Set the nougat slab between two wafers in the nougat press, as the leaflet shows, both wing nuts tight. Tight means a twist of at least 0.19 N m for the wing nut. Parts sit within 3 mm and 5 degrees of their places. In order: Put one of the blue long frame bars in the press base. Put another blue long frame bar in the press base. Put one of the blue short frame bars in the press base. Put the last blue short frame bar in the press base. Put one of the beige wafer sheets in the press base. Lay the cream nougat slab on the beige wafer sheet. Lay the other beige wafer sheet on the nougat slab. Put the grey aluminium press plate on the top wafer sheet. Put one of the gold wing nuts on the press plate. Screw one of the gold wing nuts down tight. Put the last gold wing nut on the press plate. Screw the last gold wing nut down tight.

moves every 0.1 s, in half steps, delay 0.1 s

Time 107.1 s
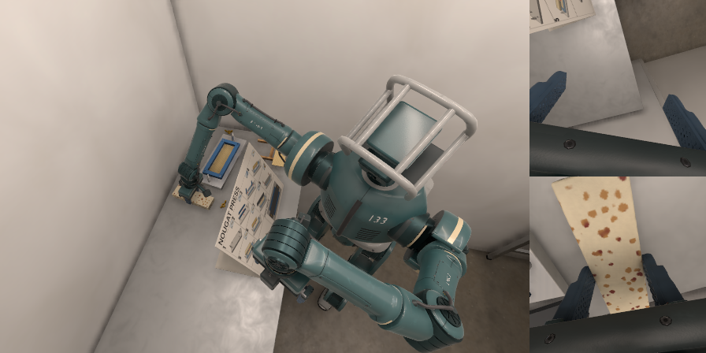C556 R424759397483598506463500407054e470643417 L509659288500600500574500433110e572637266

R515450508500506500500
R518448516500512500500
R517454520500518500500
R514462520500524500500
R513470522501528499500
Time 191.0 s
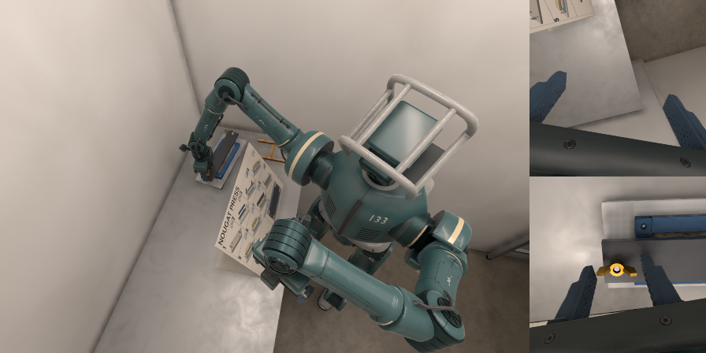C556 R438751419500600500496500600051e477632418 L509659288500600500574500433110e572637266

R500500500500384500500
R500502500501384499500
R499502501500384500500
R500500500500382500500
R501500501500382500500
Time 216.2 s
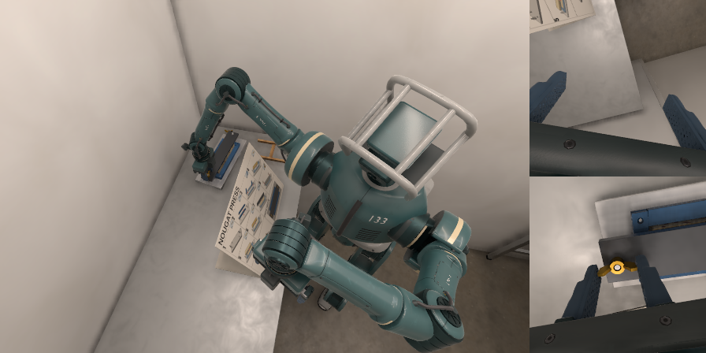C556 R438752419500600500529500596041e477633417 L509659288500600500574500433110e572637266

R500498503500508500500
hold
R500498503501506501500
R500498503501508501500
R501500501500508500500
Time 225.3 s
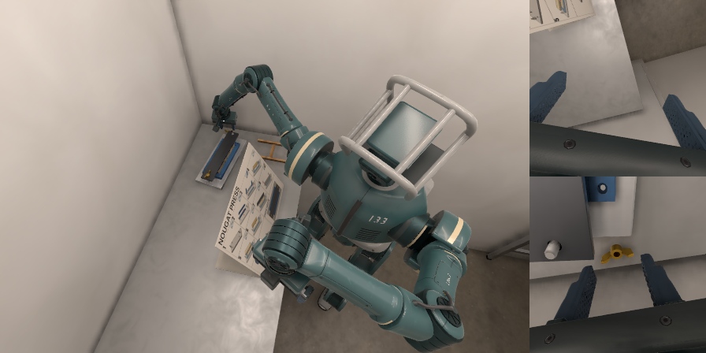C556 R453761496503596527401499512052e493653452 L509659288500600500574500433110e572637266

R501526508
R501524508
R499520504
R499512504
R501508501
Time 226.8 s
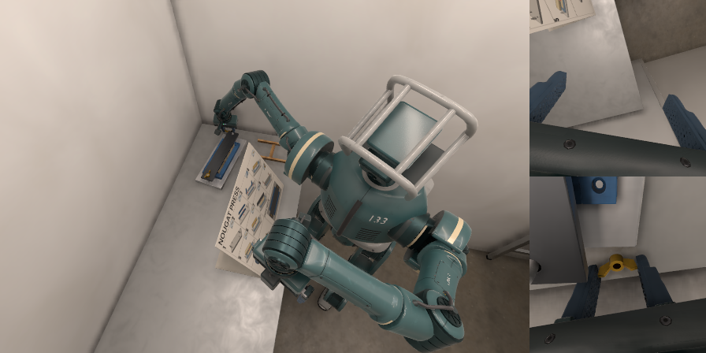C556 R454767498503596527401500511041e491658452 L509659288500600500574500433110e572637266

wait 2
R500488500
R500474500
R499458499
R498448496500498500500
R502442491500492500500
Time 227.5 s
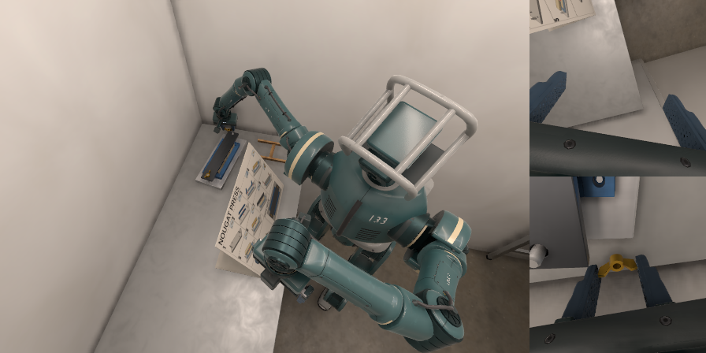C556 R453760498502596528401499511041e494653452 L509659288500600500574500433110e572637266

R505444486500484500500
R507458483500476500500
R506470481500470500500
R505480483497466500500
R503486484499466499500
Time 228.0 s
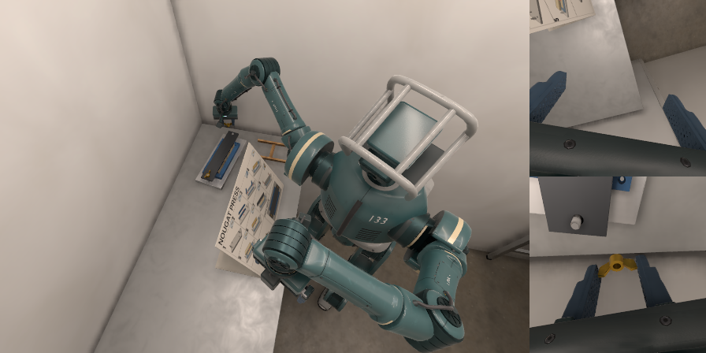C556 R455750494497596528400499492041e502643451 L509659288500600500574500433110e572637266

R505492486500468500500
R503494484500468500500
R506498484500466500500
R507498483501466499500
R509498484501468499500
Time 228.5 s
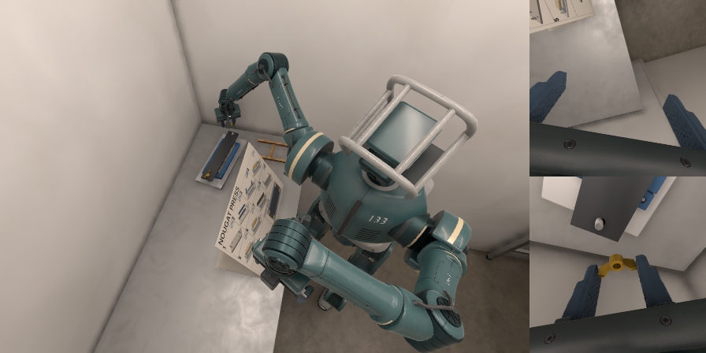C556 R456748490489596525407499462041e508640452 L509659288500600500574500433110e572637266

R509498484500468500500
R509500484499466499500
R508500485500466500500
R506500487500466500500
R508498485500468500500
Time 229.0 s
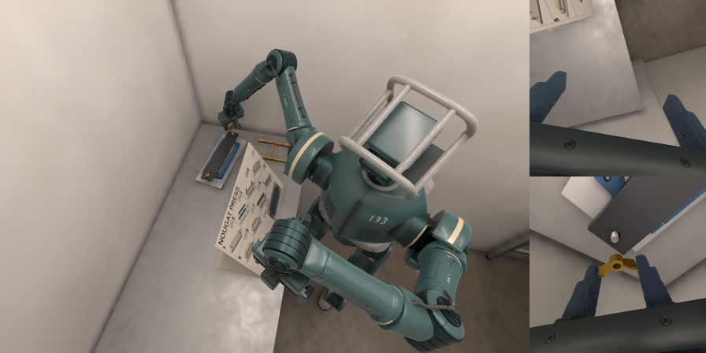C556 R458748486482596521425500434041e515640455 L509659288500600500574500433110e572637266

R507498483500468500500
R509500484500468500500
R506500487499470501500
R505500488499476501500
R505500491500482500500
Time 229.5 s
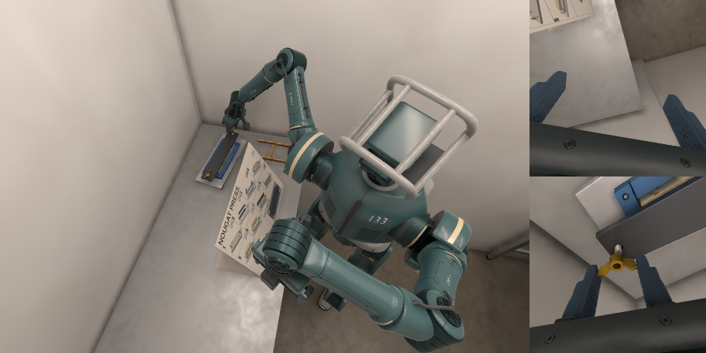C556 R460748482476596515445499416041e524642457 L509659288500600500574500433110e572637266

R502500494500488500500
hold
R501500499500498500500
hold
hold
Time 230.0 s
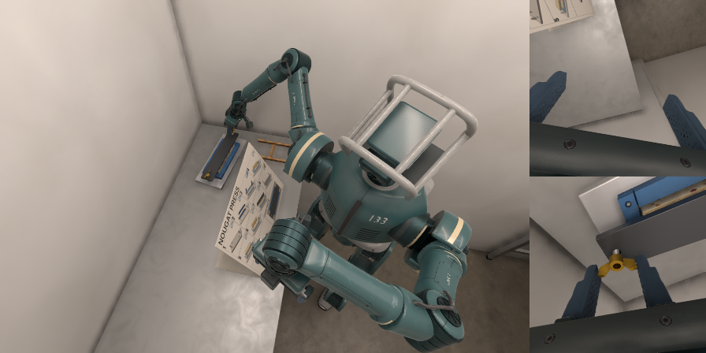C556 R461748481475596514450500413041e525642458 L509659288500600500574500433110e572637266

R497502500
R496504502499500499500
R496506502
R497506503
hold
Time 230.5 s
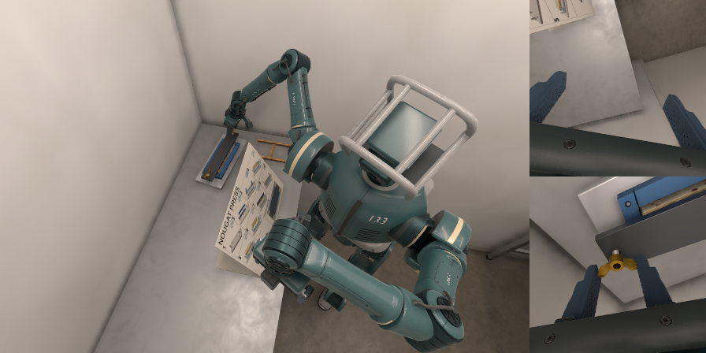C556 R460749481476596513450499413041e525644458 L509659288500600500574500433110e572637266

hold
R500500500
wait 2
R500502500
R499502499
R497502500
hold
R499502501
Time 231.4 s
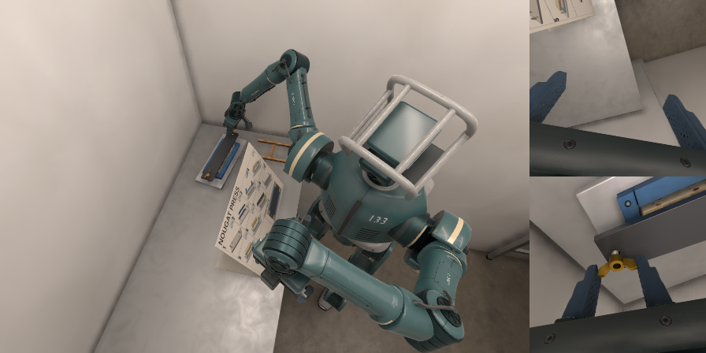C556 R459749481476596513450499413041e524644459 L509659288500600500574500433110e572637266

R499504501
hold
R500500500
hold
hold
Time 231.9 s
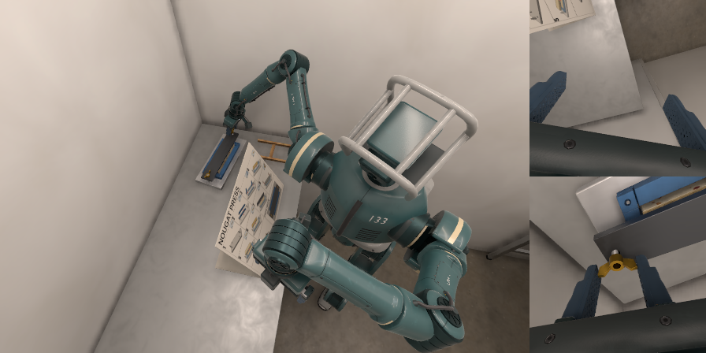C556 R459749482476596513450499413041e524644459 L509659288500600500574500433110e572637266

hold
hold
hold
hold
hold
R501500501
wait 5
R500502500
hold
hold
R500504500
hold
hold
hold
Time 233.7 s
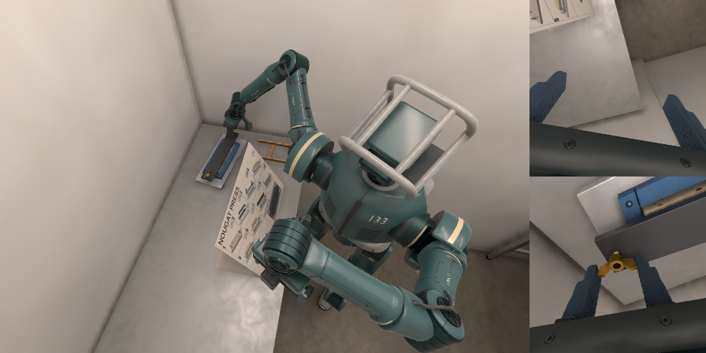C556 R460750482476596513450499413041e524644459 L509659288500600500574500433110e572637266

R500502500
hold
hold
hold
R500502500
hold
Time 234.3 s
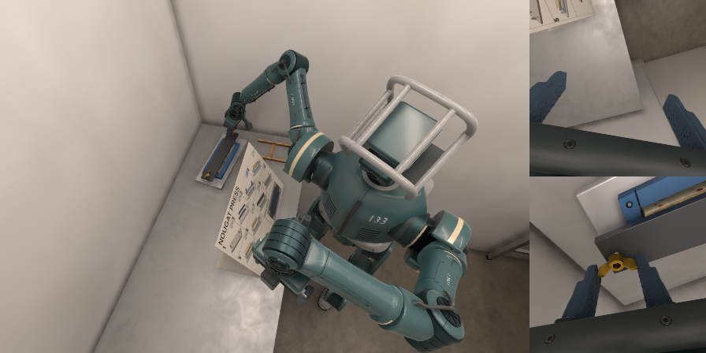C556 R460751481476596513450499413041e524645459 L509659288500600500574500433110e572637266

hold
hold
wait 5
R499500501501500499515
R499500501501500499510
hold
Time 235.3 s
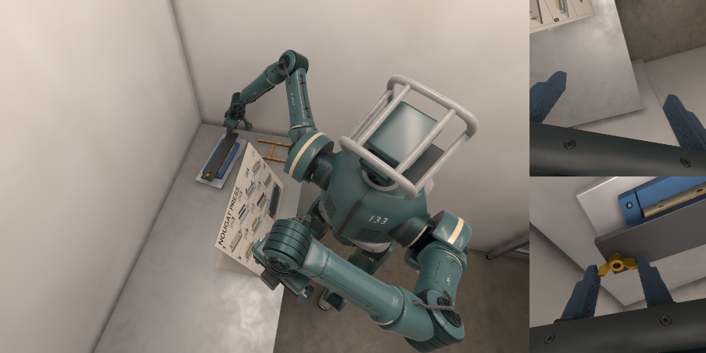C556 R460750482477596514450500413051e523644459 L509659288500600500574500433110e572637266

hold
R501500499499500499500
R503500497495500490500
R503500497491498484500
R501502499487496478500
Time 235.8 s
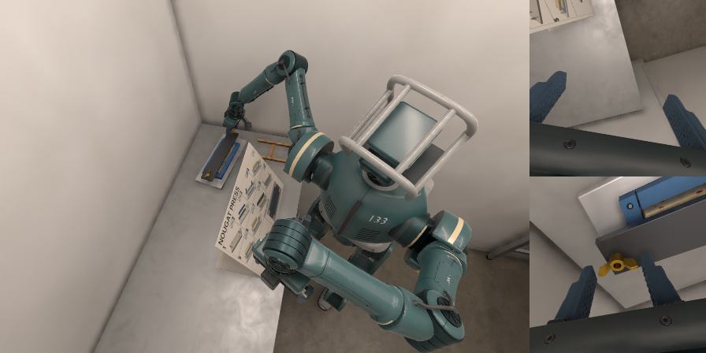C556 R460750481483598510451500413051e523646459 L509659288500600500574500433110e572637266

R501500499487496478500
R500500497487496478500
R501498499489498482500
R501500499492498488500
hold
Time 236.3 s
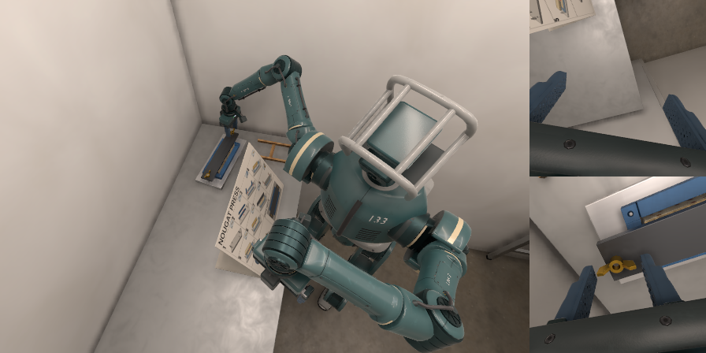C556 R460750481499600500453500412051e518651461 L509659288500600500574500433110e572637266

R500502500500500497500
hold
R500500500
hold
R500500500500500500496
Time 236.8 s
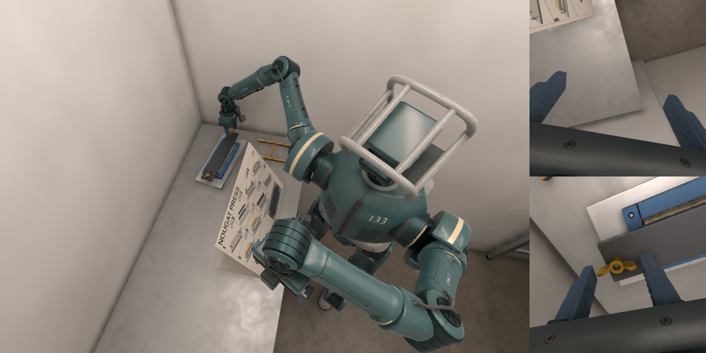C556 R460751481500600500453500412051e517651461 L509659288500600500574500433110e572637266

R501500501
R503500500500500500494
hold
R501500499500500500494
hold
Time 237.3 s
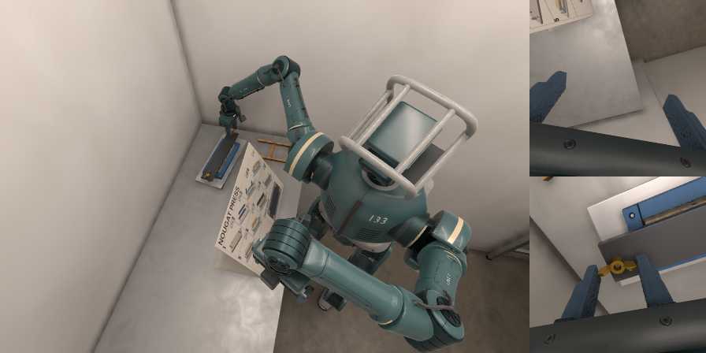C556 R460751481500600500453500412041e518651461 L509659288500600500574500433110e572637266

R501500499500500500494
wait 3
R501500499500504500500
R501502499500516500500
R501502499500532500500
R501504499499546499500
R501504499499558499500
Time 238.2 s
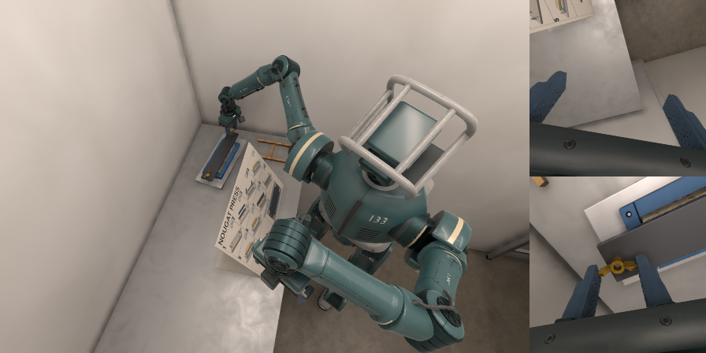C556 R461751481500600501440500420041e516650460 L509659288500600500574500433110e572637266

R501504499500568500500
R500502497500574500500
R500502497500576500500
R500504497500576500500
R500504497500576500500
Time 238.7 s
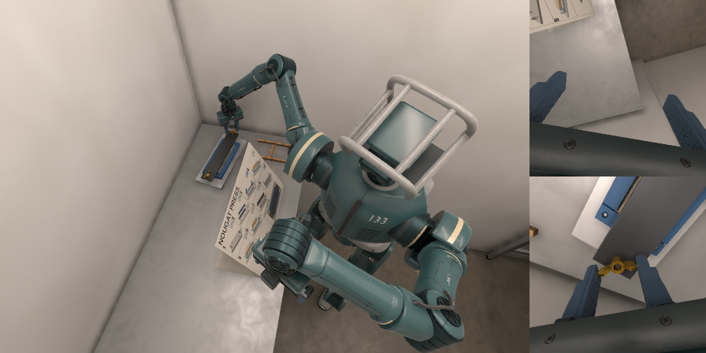C556 R461751481500600501403500476041e512646457 L509659288500600500574500433110e572637266

R499504499500576500500
R497502497499576501500
R497502497499576501500
R497504497500576500500
R497504497500576500500
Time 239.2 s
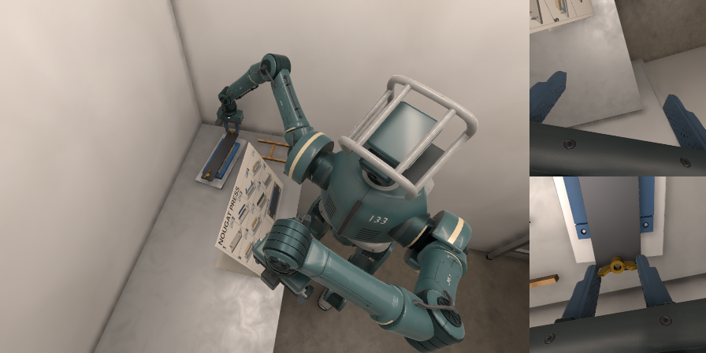C556 R461751481500600500409500542041e506643454 L509659288500600500574500433110e572637266

R497502497500576500500
R496502499500576500500
R496502499501576501500
R496504499501576501500
R496504499501576501500
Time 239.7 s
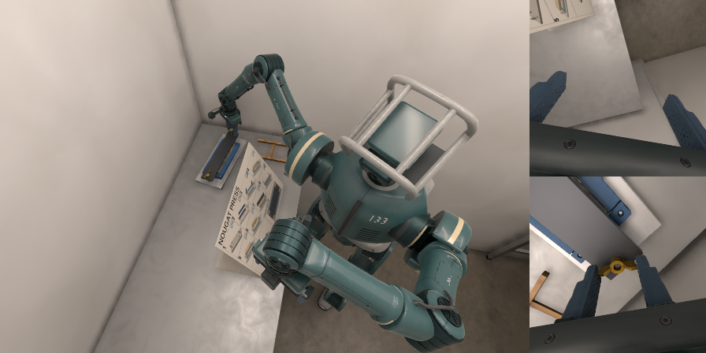C556 R461751481501600500455500590041e501641449 L509659288500600500574500433110e572637266

R494502500501576501500
R494502500501576501500
R494502500501576501500
R494502500501576501500
R494504500501576501500
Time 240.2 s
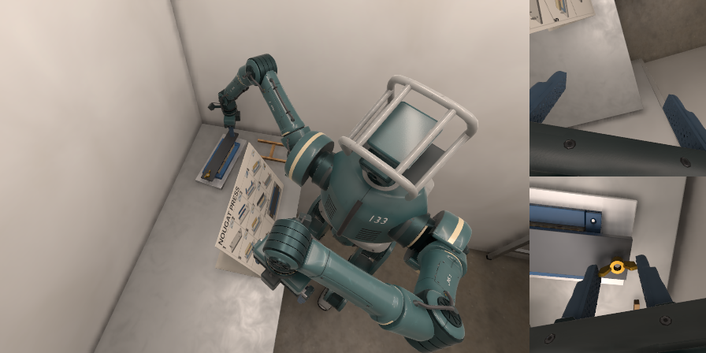C556 R461751481501600500515500599041e495640445 L509659288500600500574500433110e572637266

R494502500501576501500
R495502503501568501500
R495502503501550501500
R495502503501530501500
hold
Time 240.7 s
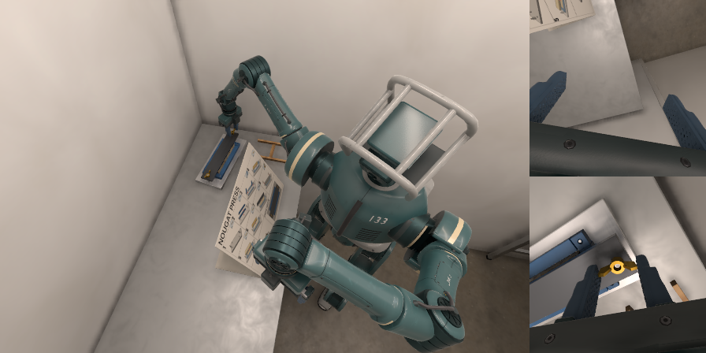C556 R461751481501600500566500575041e491639442 L509659288500600500574500433110e572637266

hold
R499502501500500500500
hold
hold
hold
R500500500
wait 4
R499502501500500500514
R497502500500500500510
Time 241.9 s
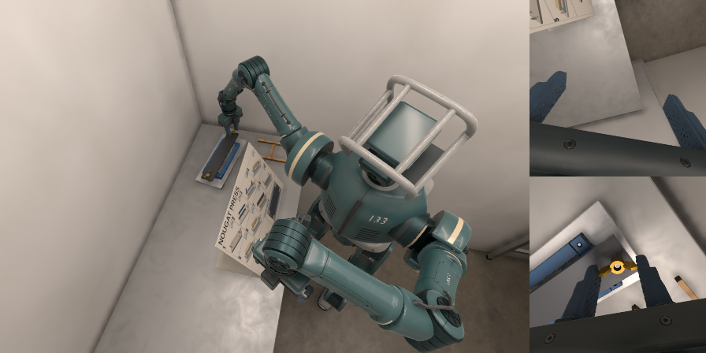C556 R461751481501600500567500574041e491639442 L509659288500600500574500433110e572637266

hold
hold
R499500501501494501500
R499500501501482501500
R500500500500456500500
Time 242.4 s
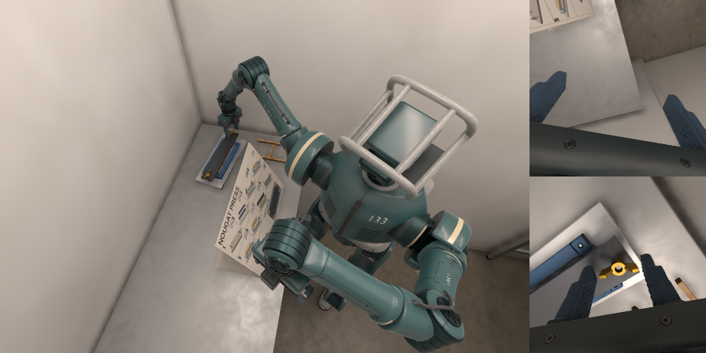C556 R460751481500600501563499578051e491639442 L509659288500600500574500433110e572637266

R500500500499420499500
R500500500500394500500
R501498501500384500500
R500498500500384500500
R500498500500384500500
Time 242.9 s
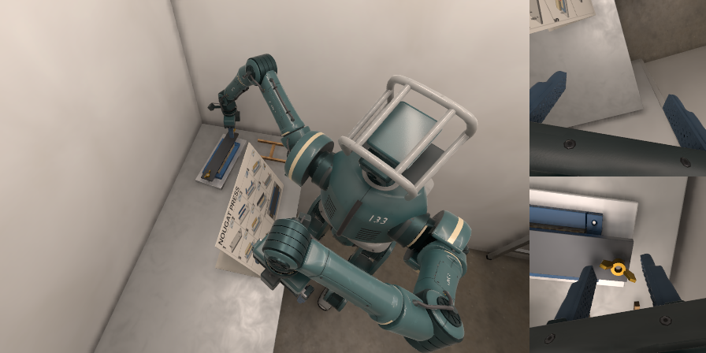C556 R460751481500600501469499595051e499640448 L509659288500600500574500433110e572637266

R499500499500384500500
R500500500499384499500
R500500500499384499500
R500502503500384500500
R500502503500384500500
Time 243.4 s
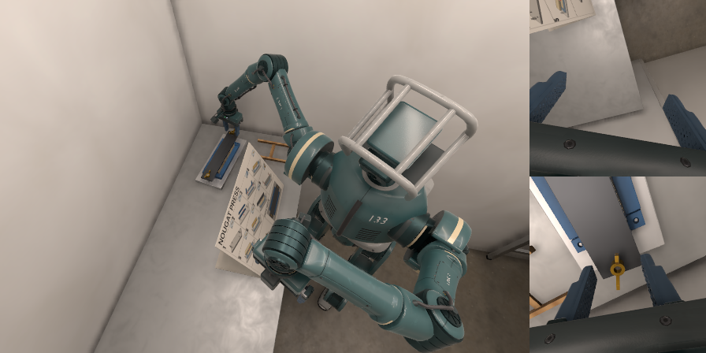C556 R460751481500600500405500531051e508644454 L509659288500600500574500433110e572637266

R500500500500384500500
R499500499500384500500
R500500497500382500500
R501500499499402499500
R500500500499436499500
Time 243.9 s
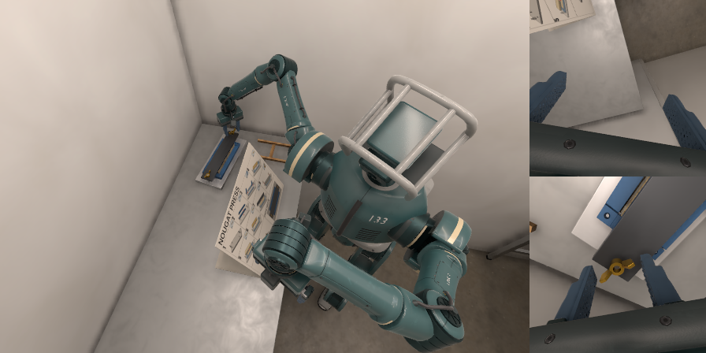C556 R461751481500600500423500437051e516650460 L509659288500600500574500433110e572637266

R499502501500468500500
R500502500500488500500
hold
hold
R500500500500500500494
hold
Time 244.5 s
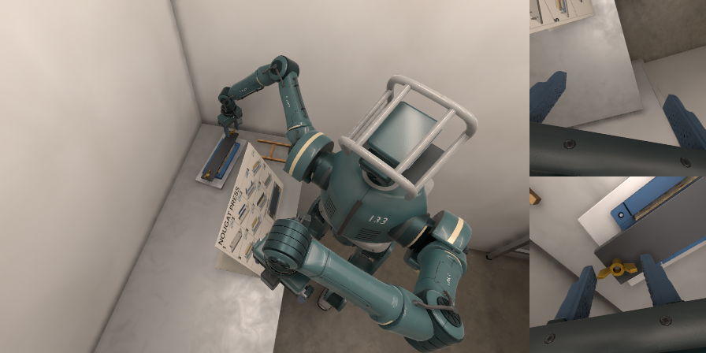C556 R461751481500600500433500426051e516651460 L509659288500600500574500433110e572637266

R500500500500500500494
R500500500500500500494
R499500499500500500494
hold
R499500499500506500494
R499500499500518500500
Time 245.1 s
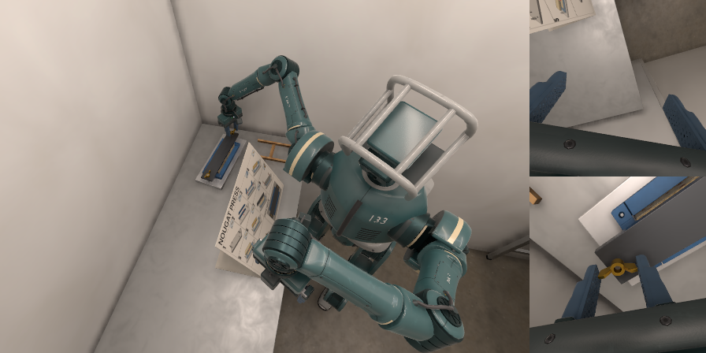C556 R461751481500600500433500426041e516651460 L509659288500600500574500433110e572637266

R499500499500546500500
R499500499501582501500
R499500499501606501500
R499500499500616500500
R499500499500616500500
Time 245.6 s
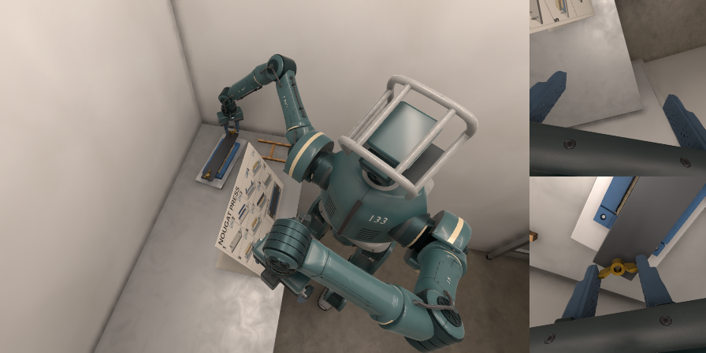C556 R461751481500600500402500480041e511646457 L509659288500600500574500433110e572637266

R499500499500616500500
R499498499500616500500
R499498499500618500500
R499498499500616500500
R497498497500616500500
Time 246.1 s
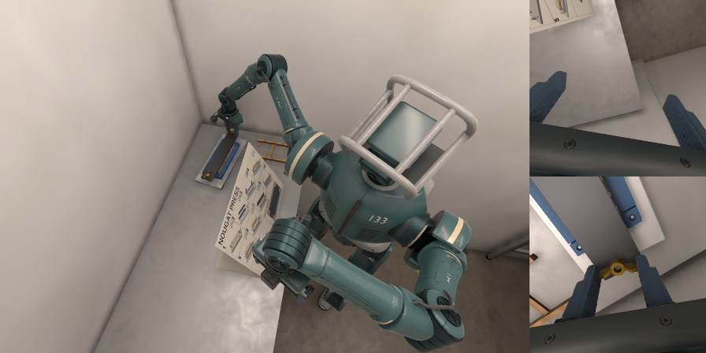C556 R461751481500600500434500575041e503642451 L509659288500600500574500433110e572637266

R499498499501618501500
R499498499501618501500
R499498499500616500500
R499498499500616500500
R499498499501598499500
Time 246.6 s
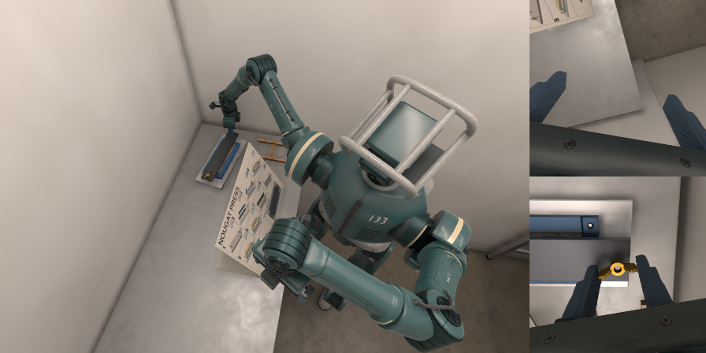C556 R461751481500600500531500595041e494640444 L509659288500600500574500433110e572637266

R499498499500564500500
R499498499500532500500
hold
R499498499500502500500
hold
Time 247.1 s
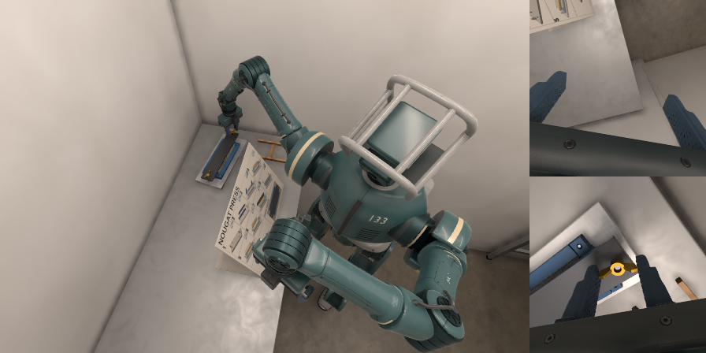C556 R461751481500600500568500574041e491640442 L509659288500600500574500433110e572637266

hold
R499498499500498500514
R499498499500498500510
hold
R501500501
